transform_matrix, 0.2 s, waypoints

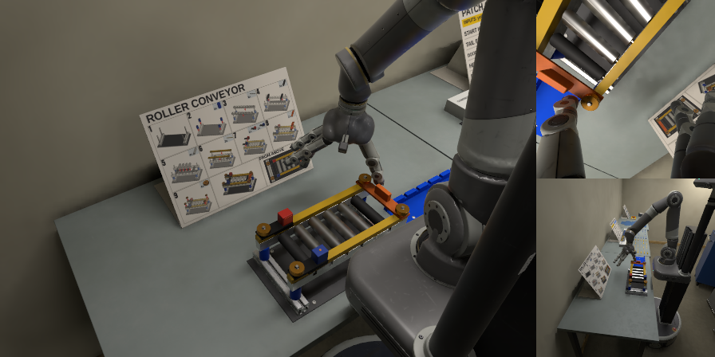R 405 -28 947, 3 2 -100, 76 65 4, 152, tips 0 -94 176, 30 125 157, 0 90 178, -30 125 157. Base. Camera -180 523 1635, 64 -38 -67, -52 -85 -1
matrix: -0.646 0.763 0.029 0.405 0.764 0.645 0.020 -0.028 -0.003 0.035 -0.999 0.947; gripper: 0.152; thumb: 0.000 -0.094 0.176; index: 0.030 0.125 0.157; middle: 0.000 0.090 0.178; ring: -0.030 0.125 0.157
base: 0.000 0.000 0.000

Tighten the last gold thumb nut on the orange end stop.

matrix: -0.740 0.672 0.026 0.396 0.673 0.739 0.024 -0.027 -0.003 0.035 -0.999 0.946; ring: -0.030 0.125 0.156
